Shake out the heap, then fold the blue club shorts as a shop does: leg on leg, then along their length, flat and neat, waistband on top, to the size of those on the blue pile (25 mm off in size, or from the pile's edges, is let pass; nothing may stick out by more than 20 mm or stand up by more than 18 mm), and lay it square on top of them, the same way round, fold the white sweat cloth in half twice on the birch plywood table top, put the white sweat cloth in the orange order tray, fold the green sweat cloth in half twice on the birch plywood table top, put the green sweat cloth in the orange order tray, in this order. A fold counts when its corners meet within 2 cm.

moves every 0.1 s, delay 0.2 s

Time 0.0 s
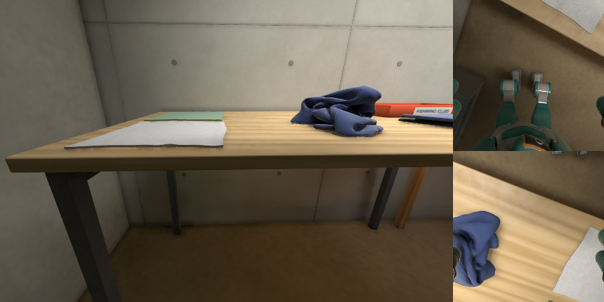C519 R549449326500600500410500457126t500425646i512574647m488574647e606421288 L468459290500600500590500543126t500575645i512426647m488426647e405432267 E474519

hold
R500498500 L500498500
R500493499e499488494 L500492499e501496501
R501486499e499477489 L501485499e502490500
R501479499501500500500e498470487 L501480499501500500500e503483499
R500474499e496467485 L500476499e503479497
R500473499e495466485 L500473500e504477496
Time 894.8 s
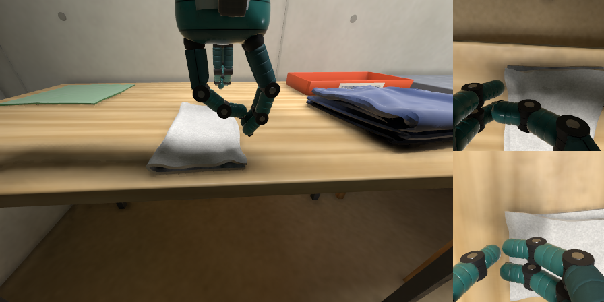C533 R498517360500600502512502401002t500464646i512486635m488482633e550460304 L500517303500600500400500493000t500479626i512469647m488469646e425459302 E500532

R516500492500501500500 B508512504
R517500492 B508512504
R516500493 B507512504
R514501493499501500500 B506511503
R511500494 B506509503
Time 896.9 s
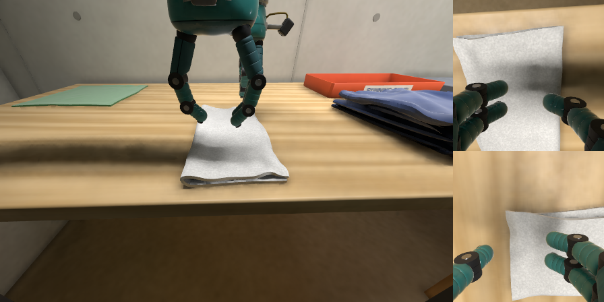C532 R511522355498600500508500400052t500457646i512527647m488526647e568466305 L495519309500600502401500513037t500526647i512473647m488472647e420462302 E500532

R500500501499501502500t500512500 L491497518501519500500
R499500501498501502500t500503500i500498500m500498500 L491499519501518500500
R500500501498501501500t500510498i500491498m500491498 L492500519500518499500
R500500501499501501500t500503500i500498500m500499500 L492500519500519499500
R501500501499501501500t500511498i500495499m500495499 L492500519500519499500
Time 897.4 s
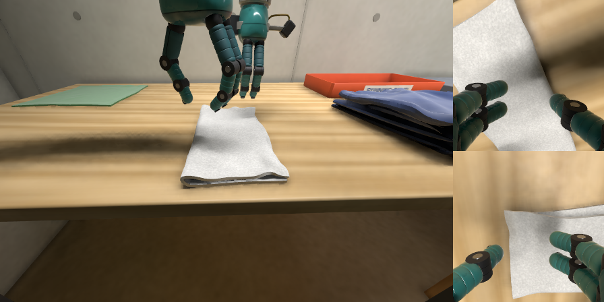C532 R511522355495600497507497400043t500467645i512527647m488527647e567467305 L490517319501600503411500546040t500529646i512472647m488472647e416461301 E500532

R501500502499500501500t500499501i500505501m500505501 L493500520500519499500
R500500502498500501500 L494500520500519499500
R499501501t500496501 L495500520500518499500
R500502501499501501500 L496500520500518499500e503498501
R500503502 L497500521500519499500e505498502
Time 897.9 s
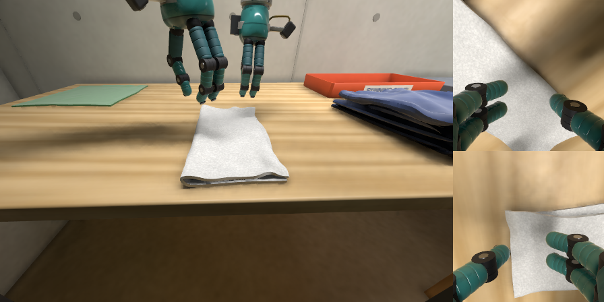C532 R511522356493600494506494400038t500471645i512527647m488527647e566467305 L486517331504600501436502576040t500529646i512472647m488472647e415462300 E500532

R500504502499500501500 L499501523500519499500e509500503
R500504502498500500500 L501504524499519498500
R500504502 L502506525498518498500
R500506502499501500500 L503512525497518498500
R500506502 L504514526497518498500
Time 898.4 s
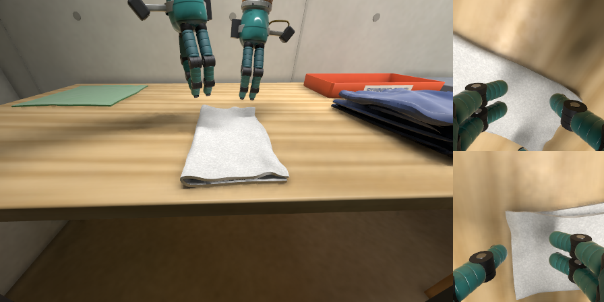C532 R511524357492599492505492400040t500471645i512527647m488527647e564468305 L485518342507600497463505593040t500529646i512472647m488472647e420463302 E500532

R500506502499500501500 L505516525498517498500
R500505501 L505515523499515498500
R499504501499500500500 L504512518499511498500
L502508512500507499500
L501504506
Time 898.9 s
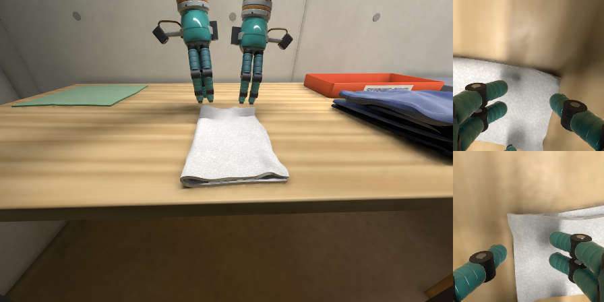C532 R511527358491599490505491401040t500471645i512527647m488527647e563469305 L488526355509599490493511599040t500529646i512472647m488472647e435468304 E500532

L500501502500501500500
hold
hold
R501506501 L500505500501500500500
R501511500 L500509499
